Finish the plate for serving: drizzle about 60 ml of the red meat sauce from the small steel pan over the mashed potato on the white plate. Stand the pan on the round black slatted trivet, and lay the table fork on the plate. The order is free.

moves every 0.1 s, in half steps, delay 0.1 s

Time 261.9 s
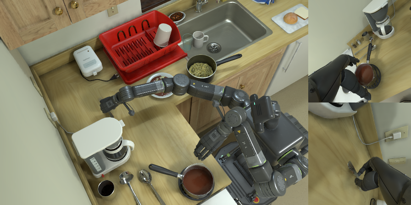C558 R414863462472586543414498449000t515536624i516557625m507544568r490541561l478540555e518835482 L543807376500600501586499551096t515512623i521394624m504394625r487393622l472396602e601797332

Ri501496499m500500499l501500499
Rr500501499
Rt500504499
Rt500508497i501492497
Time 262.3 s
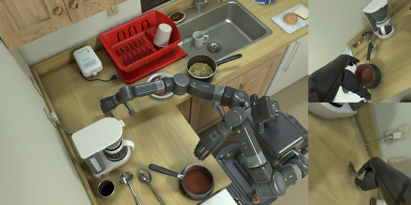C558 R415863462472586543414498449000t516536624i516557625m507544567r490541559l479540554e518834482 L543807376500600501586499551096t515512623i521394624m504394625r487393622l472396602e601797332

Rt501513496i502487495m500501498r499501499l500501499
Rt501514496i502486495r499501498l500501498
Rt501514496m500500497
Rt502514495i502487495m500500498r500501498l500501498
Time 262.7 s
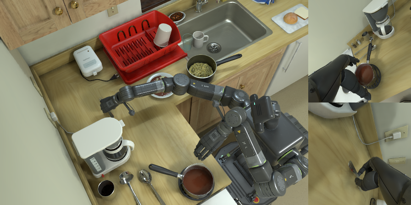C558 R415863462472586543414498449000t515537624i516556625m507545565r490542558l478541553e518835482 L543807376500600501586499551096t515512623i521394624m504394625r487393622l472396602e601797332

Rt501512496i502489496
Rt501506498i501495498m500501499r500501498
Rt500496502i499504502m499499510r500497509l501497508
Rt500495502i500501502
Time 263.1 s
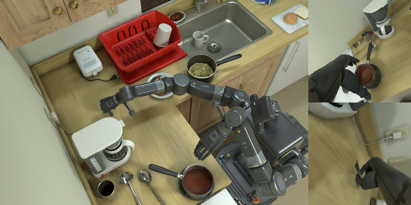C558 R415863462472586543414498449000t515541623i517552624m507545563r490543556l478542551e519835482 L543807376500600501586499551096t515512623i521394624m504394625r487393622l472396602e601797332

Rm500499509
Ri500496500
Rt501509498i501493498
Rt501515495i502488495m500500497r500500497l500500498
